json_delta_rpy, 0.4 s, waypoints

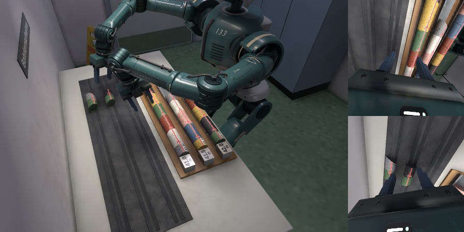R 581 -148 104, 22 0 -97, -87 -46 -20, 56. L 475 130 139, -27 1 -96, -96 0 27, 56. Base. Camera 626 800 732, -27 -66 -70, -92 39 -1

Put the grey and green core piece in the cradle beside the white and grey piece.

{"right": {"position": {"x": 55.5, "y": 37.2, "z": -16.2}, "rotation": {"roll": 6.7, "pitch": -0.8, "yaw": -25.4}}, "left": {"position": {"x": 55.9, "y": 60.8, "z": 9.7}, "rotation": {"roll": 0.1, "pitch": -0.2, "yaw": 0.0}}, "base": {"forward": 0.0, "left": 0.3, "turn_left": 0.0}}
